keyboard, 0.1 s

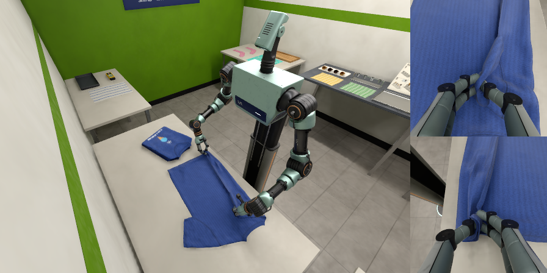R -5 1049 993, 32 87 -39, -77 0 -63, 0, tips 0 -4 145, 12 5 148, -12 4 146. L 180 1034 527, -26 88 39, 84 0 54, 0, tips 0 7 146, 12 -6 148, -12 -6 147. Base. Camera 1895, 0 67 75, 100 0 0

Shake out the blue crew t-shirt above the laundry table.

L> a1 f1 s1 e1
